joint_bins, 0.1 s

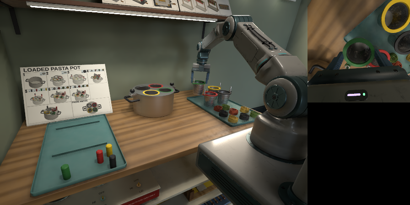R joints 19 56 -2 56 2 68 16, 693 -235 1029, 0 -1 -100, -61 -79 0, 86. Torso joints 615. Base. Camera -141 531 1308, 83 -42 -38, -44 -90 2

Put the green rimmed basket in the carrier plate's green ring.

127 124 131 132 125 128 117 177 128 128 128 128
